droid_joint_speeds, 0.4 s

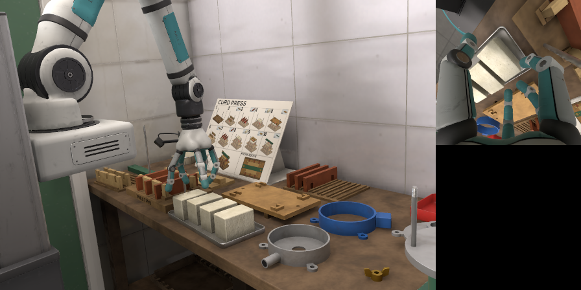R joints -4 26 135 -8 20 23, 414 15 98, -2 -5 -100, 98 -20 -1, 79, tips 0 -90 146, 44 -15 148, 14 19 146, -17 23 147, -111 -36 130. Torso joints 754. Base. Camera -243 -822 423, 65 73 -21, 73 -68 -9

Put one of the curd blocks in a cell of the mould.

[0.02, 0.06, -0.02, -0.01, -0.04, -0.04, 0.50, 0.000, 0.000, 0.000, -0.006, 0.001, -0.002, 0.000, 0.000, 0.000, 0.000, 0.000, 0.000, 0.000, 0.000, 0.000, 0.000, 0.000, 0.000, 0.000]
